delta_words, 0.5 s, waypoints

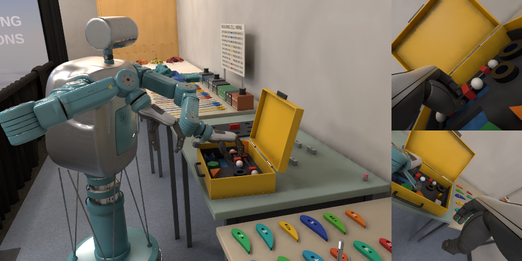R -105 366 924, 0 100 0, 98 0 -20, 50, tips 15 14 125, 21 80 125, 4 80 125. L 128 507 1137, 38 92 5, -92 38 -11, 6, tips 15 -37 124, 21 -58 125, 4 -58 125. Base. Camera 1347, -1 33 95, 100 5 0

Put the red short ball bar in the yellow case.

R right 0 open 1t500500500 L left 7 down 3 near 2 tipleft 3 close 6t501485495i499510496m500506497 B500500500
